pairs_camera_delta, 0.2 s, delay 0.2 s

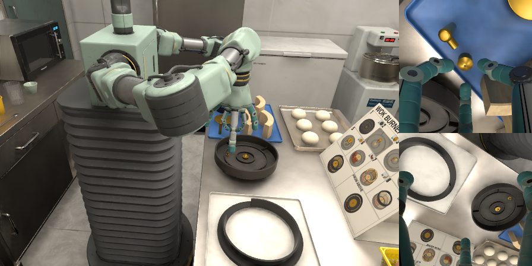R 90 -4 782, -4 85 53, 8 -53 85, 142, tips 0 -82 147, 71 41 147, -71 41 147. L 154 -29 1249, -4 85 53, 17 -52 84, 38, tips 0 27 147, 23 -13 147, -23 -13 147. Base. Camera 688, 3 -85 -53

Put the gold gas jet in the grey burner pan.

R: position x=+0 y=+0 z=+0 rotation rx=+0.0 ry=+0.0 rz=+0.0 | L: position x=-1 y=+27 z=+18 rotation rx=+0.0 ry=+0.2 rz=-0.4 grip=-12 thumb thumb_x=+0 thumb_y=-9 thumb_z=-1 index index_x=-7 index_y=+4 index_z=+0 middle middle_x=+7 middle_y=+4 middle_z=+0 | base forward=+0 left=+0 turn_left=+0.0
